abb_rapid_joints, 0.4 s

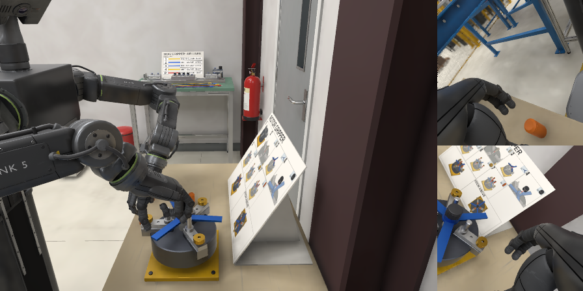R joints 115 87 -112 127 82 -56 18, 442 -302 210, 0 0 -100, 91 42 0, 51, tips 13 7 104, 20 71 105, 5 71 105, -8 34 55, -18 33 50. L joints 77 29 -99 113 98 -51 -45, 330 -28 66, 0 0 -100, 51 86 0, 50, tips 13 -8 104, 20 -70 105, 5 -70 105, -8 -34 55, -18 -32 50. Torso joints 730. Base. Camera 535 -759 542, 1 93 -38, 100 -2 -1
T_ROB_R: MoveAbsJ [115.2,86.9,-112.1,126.8,81.8,-56.0,18.1], vmax, fine, tool0;
T_ROB_R: g_MoveTo 50.8;
T_ROB_R: Set_thumb [12.5,7.3,103.8];
T_ROB_R: Set_index [20.2,70.5,105.2];
T_ROB_R: Set_middle [5.5,70.7,104.9];
T_ROB_R: Set_ring [-8.3,34.3,55.3];
T_ROB_R: Set_little [-18.2,32.7,50.3];
T_ROB_L: MoveAbsJ [76.7,29.1,-99.4,113.3,98.3,-51.0,-45.3], vmax, fine, tool0;
T_ROB_L: g_MoveTo 49.6;
T_ROB_L: Set_thumb [13.0,-8.2,104.1];
T_ROB_L: Set_index [20.2,-70.3,105.0];
T_ROB_L: Set_middle [5.2,-70.4,105.1];
T_ROB_L: Set_ring [-8.0,-34.3,55.0];
T_ROB_L: Set_little [-17.7,-32.4,49.6];
Set_torso [729.7];
Set_base [0.0,0.0,0.0];

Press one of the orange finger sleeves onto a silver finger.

T_ROB_R: g_MoveTo 51.1;
T_ROB_R: Set_thumb [11.9,7.4,103.7];
T_ROB_R: Set_index [20.2,70.3,105.0];
T_ROB_R: Set_middle [5.5,71.5,104.4];
T_ROB_R: Set_little [-17.7,32.8,49.8];
T_ROB_L: MoveAbsJ [74.6,28.8,-101.1,113.0,95.9,-49.7,-45.1], vmax, fine, tool0;
T_ROB_L: g_MoveTo 36.3;
T_ROB_L: Set_thumb [13.0,-15.2,104.1];
T_ROB_L: Set_index [20.2,-62.5,105.0];
T_ROB_L: Set_middle [5.2,-63.1,105.2];
T_ROB_L: Set_ring [-8.0,-34.3,55.1];
T_ROB_L: Set_little [-17.5,-32.4,49.6];
Set_base [-0.2,0.2,0.0];
